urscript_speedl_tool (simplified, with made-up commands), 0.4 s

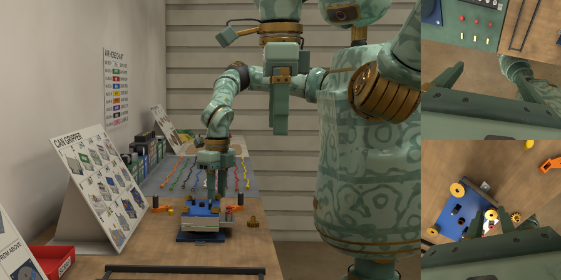R 17 293 1222, -1 100 0, 64 1 77, 32. L 106 59 720, 0 100 0, 8 0 100, 110. Base. Camera 384, 0 12 99, 100 0 0

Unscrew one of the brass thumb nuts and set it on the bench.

right: speedl(in_tool([-0.001, 0.001, -0.001, 0.00, -0.01, 2.02]), a=5)
right: rq_move(180)
left: speedl(in_tool([0.000, 0.000, 0.000, 0.00, 0.00, 0.00]), a=5)
left: rq_move(0)
set_base([0.000, 0.000, 0.000])
